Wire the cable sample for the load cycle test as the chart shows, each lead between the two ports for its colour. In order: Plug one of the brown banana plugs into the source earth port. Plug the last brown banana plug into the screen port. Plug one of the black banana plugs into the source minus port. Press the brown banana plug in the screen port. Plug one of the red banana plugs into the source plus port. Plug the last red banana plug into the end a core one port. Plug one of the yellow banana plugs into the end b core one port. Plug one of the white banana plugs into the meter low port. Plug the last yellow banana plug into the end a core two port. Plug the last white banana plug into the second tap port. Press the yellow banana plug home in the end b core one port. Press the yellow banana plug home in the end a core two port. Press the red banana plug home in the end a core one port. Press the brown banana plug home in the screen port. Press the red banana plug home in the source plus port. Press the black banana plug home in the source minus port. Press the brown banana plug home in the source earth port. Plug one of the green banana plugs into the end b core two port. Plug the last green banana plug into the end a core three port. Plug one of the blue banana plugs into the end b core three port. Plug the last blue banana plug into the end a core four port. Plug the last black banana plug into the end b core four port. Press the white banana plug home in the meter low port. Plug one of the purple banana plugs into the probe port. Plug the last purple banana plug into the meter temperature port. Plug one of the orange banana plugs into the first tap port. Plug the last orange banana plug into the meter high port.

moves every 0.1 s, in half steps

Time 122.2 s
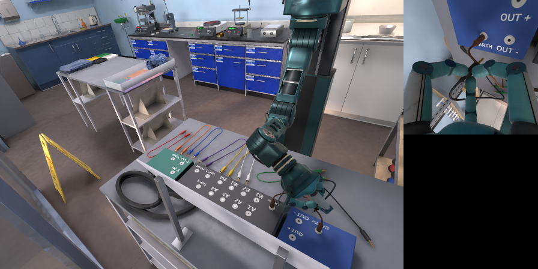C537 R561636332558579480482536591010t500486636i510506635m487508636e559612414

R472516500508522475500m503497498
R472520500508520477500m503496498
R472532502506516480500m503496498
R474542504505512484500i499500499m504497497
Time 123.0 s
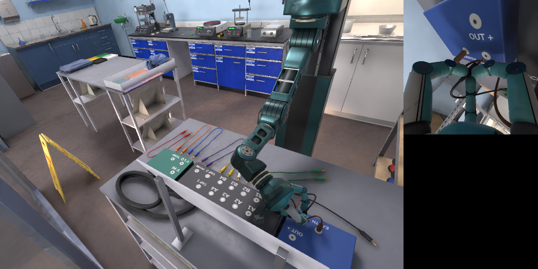C537 R554648332569568475503532595010t500486637i509505634m487508636e553610417

hold
hold
hold
hold
hold
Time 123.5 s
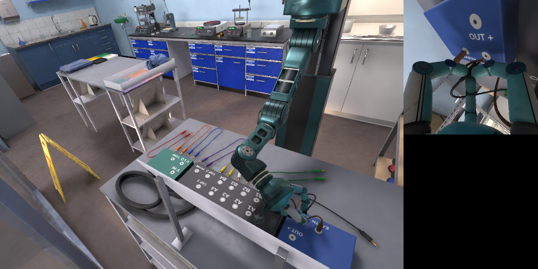C537 R554648332569568475502532595010t500486637i509505634m487508636e553611417

R500478500
R500456500
R498446500
R498446500
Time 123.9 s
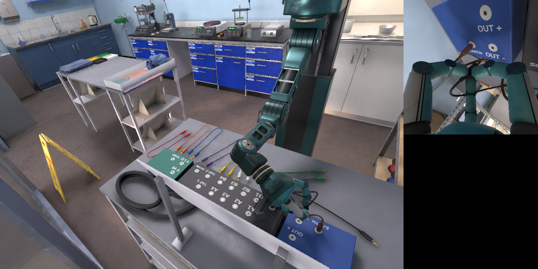C537 R554641332569568475502532595010t500486637i509505634m487507636e553611417

R500446500
R500446500
R500446500i501501501m503497498
R498448500
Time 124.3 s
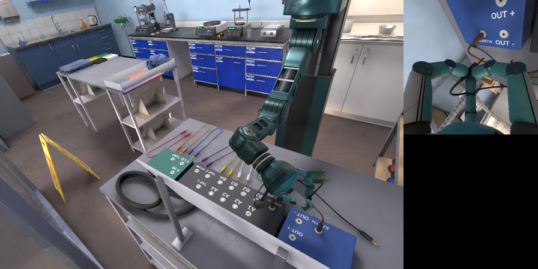C537 R553629332568568475503532595010t500486637i509505634m487507636e553608415

R498468500
hold
hold
hold
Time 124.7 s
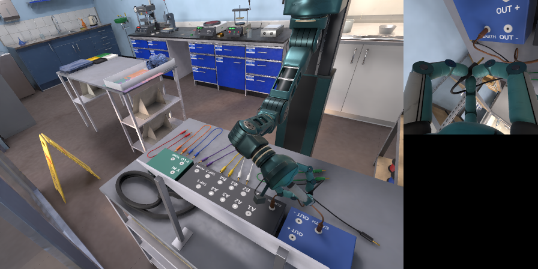C537 R553625332569568475502532595010t500486637i510506635m487507637e552607415

hold
hold
R500518500
R500538498
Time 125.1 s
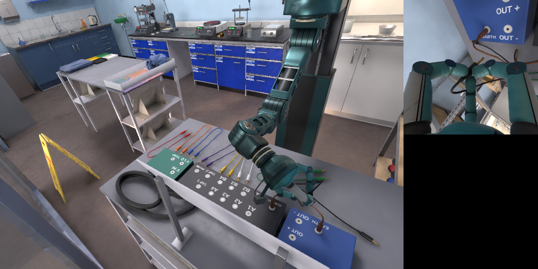C537 R553625332569568475502533595010t500486637i510506635m487507637e552607415

R498548498
R498548498
R496548500
R498544500
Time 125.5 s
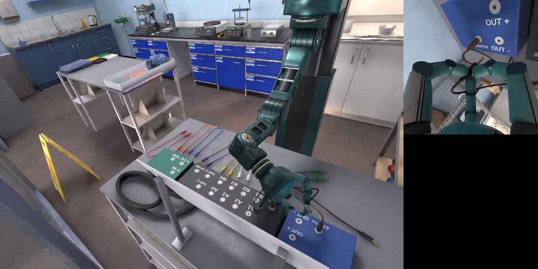C537 R553637332569568475502532595010t500486637i510506635m487507637e552609416

R498536500
R500528502
R502522502
R502522502
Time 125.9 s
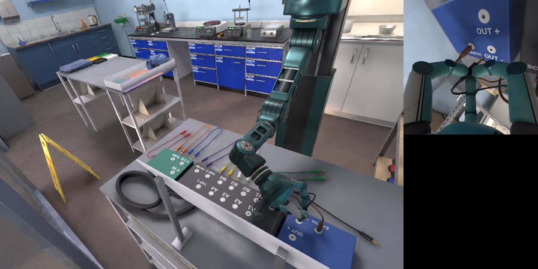C537 R553643332569568475502532595010t500486637i510506635m487507637e553610416

R502522502
R502520502
R502514502
hold
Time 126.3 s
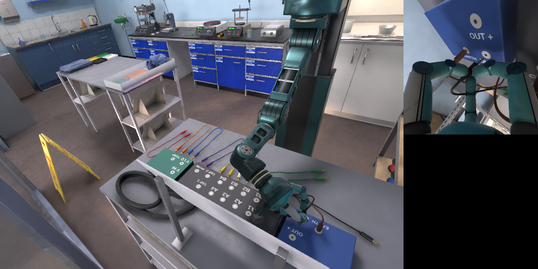C537 R553647332569568475502532595010t500486637i510506635m487507636e553610417

hold
hold
hold
hold
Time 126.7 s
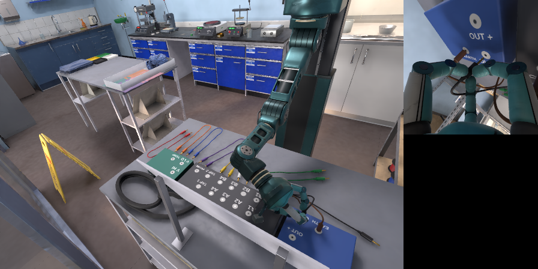C537 R553647332569568475502532595010t500486637i510506635m487507636e553610417

hold
R500504500
R500508500
R500508500
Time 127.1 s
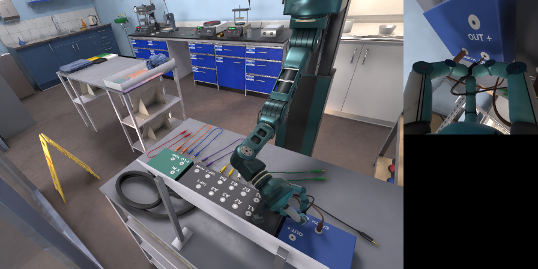C537 R553648332569568475502532595010t500486637i510506635m487507636e553610417

R500506500
R498506500
R498504502
R496502502502500504500
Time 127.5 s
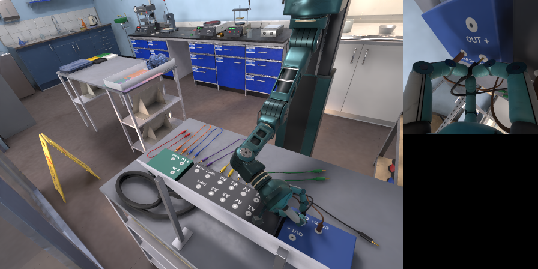C537 R553649332569568475502532595010t500486637i510506635m487507636e553610416

R494504504503500508500
R494502502505500510500
R494502504505502512500
R494500502507502517500
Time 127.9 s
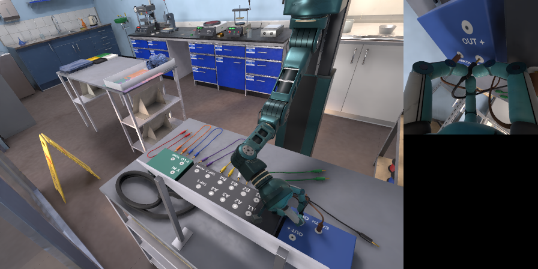C537 R552650333564573477501530595010t500486637i510506635m487507637e554611417

R496500502509502519500
R500500500509502519500
R500500500509502517500
R500500502509502517500
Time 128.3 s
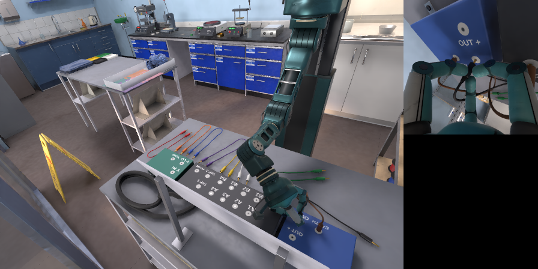C537 R551650333553583481499523597011t500486637i510506635m487507637e557613416

R500498502507502517500
R500500500505502510500
hold
hold
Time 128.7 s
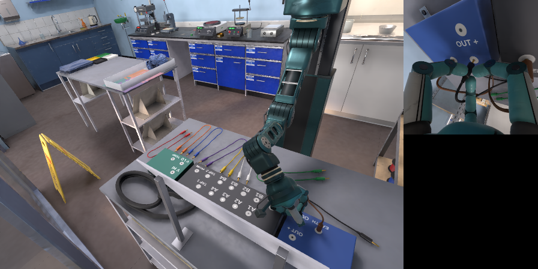C537 R550650334546587483498519598011t500486637i510506635m487507637e559614415

hold
hold
R500504500
R500506500
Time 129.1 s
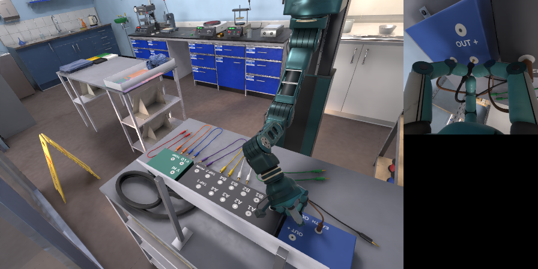C537 R550650334546587483498520598011t500486637i510506635m487507637e559614415

R500508500
R500510500
R500512500i499499499m503497497
R500512500m504497497
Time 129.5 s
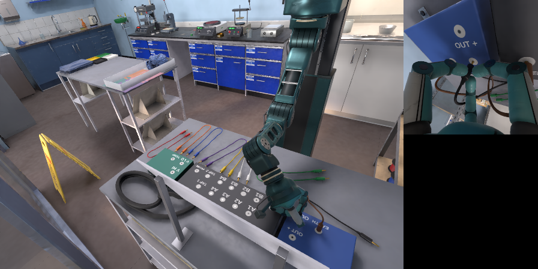C537 R550651334546587483498520598011t500486637i510506635m487508636e559614416

R500512500t500504498i498499499
R500510500t500504497i498499499
hold
R500506500
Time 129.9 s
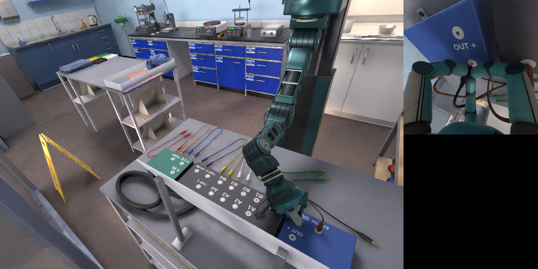C537 R550652334546587483498520598010t500486637i509505634m487508636e559614416

Rt500504498m505497497
hold
hold
R500504500500496500500t500505497i498499499m506496496
R500506500500492500500t500508495i494497496m510494493
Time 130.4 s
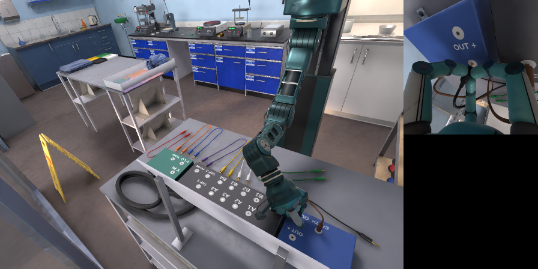C537 R550653333546587484497520598009t500486636i508504634m487508636e559614415

R498506500500490500500t500511493i491495493m514492490
R498508500500492500500
R498510500502494500500i495497496
R500514502
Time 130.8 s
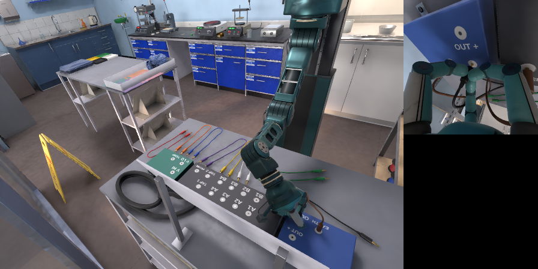C537 R551653333547587486492520598006t500486637i504502630m487508636e557611414

R500514502i497498498
R498516502i498499499m513492491
Rt500510493
R498508502i498499500m512493491
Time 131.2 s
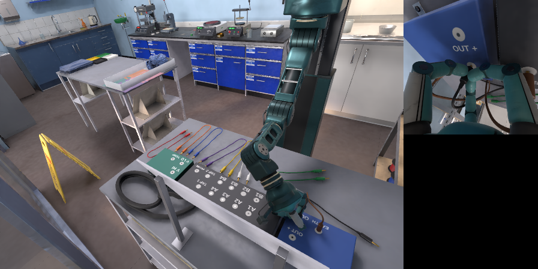C537 R551654333547587487491520598005t500486637i503502630m487508636e557611414

Ri499499500
Rt500509494i499500501m512493492
Rm511493492
Ri500500501
Rt500511492i498499499m513492490
R496506502502500506500t500514490i495497496m517490486
R496502502503502512500i494497496
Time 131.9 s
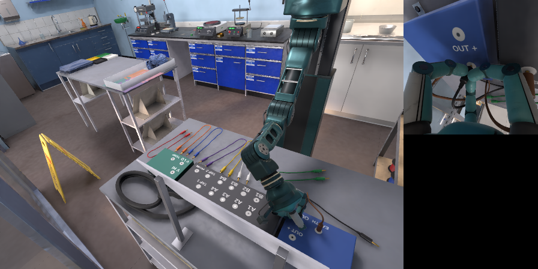C537 R551654333546588487491520598005t500486637i504502630m487508636e558611414

R496500502507502517500
R496500502506500521500t500514489m517489485
R496500502506500523500
R496502502506500523500t500515489i491495493
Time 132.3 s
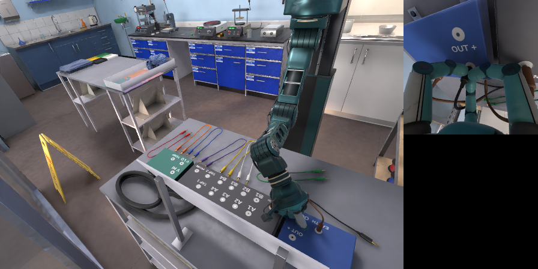C537 R551654333533594490489514598006t500486637i504502631m487508636e561613413

R496506502505500514500
R494508502504500506500
R494512502
R494514502m519489485
